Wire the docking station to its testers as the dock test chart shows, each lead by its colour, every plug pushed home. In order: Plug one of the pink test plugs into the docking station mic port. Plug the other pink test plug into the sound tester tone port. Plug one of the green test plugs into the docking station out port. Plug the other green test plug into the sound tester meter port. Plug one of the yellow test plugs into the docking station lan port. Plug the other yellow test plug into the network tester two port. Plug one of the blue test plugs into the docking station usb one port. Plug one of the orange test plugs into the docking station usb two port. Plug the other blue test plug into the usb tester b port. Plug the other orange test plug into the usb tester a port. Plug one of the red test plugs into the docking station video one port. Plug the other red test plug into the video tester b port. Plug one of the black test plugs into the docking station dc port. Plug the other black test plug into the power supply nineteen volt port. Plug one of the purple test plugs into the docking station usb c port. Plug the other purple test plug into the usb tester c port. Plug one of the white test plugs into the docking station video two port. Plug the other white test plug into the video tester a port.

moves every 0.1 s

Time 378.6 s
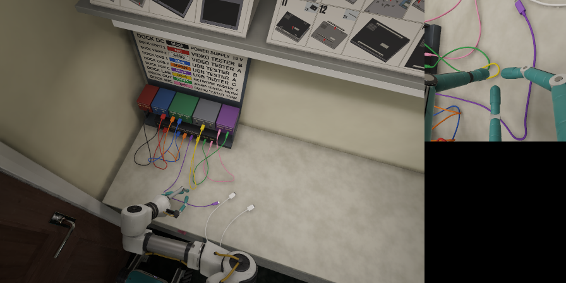C562 R472755319548575547442566452019t500484700i514508700m486508699e516694245

R521502490495522504500
R521502490495522504500
R522502489495522505500
R522502488496522505500e502500496
R521501489496520504500e505494498
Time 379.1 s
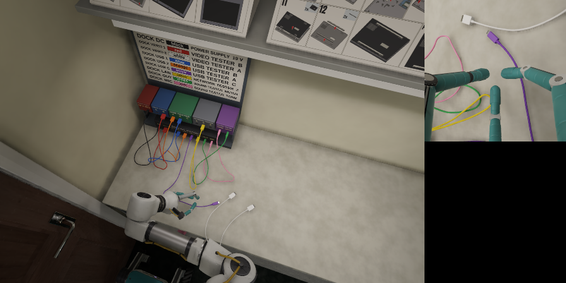C562 R482757313554581524425559470019t500484700i514508700m486508699e516696243

R514500493497514503500e504493500
Re503495500
R501499499
hold
hold
hold
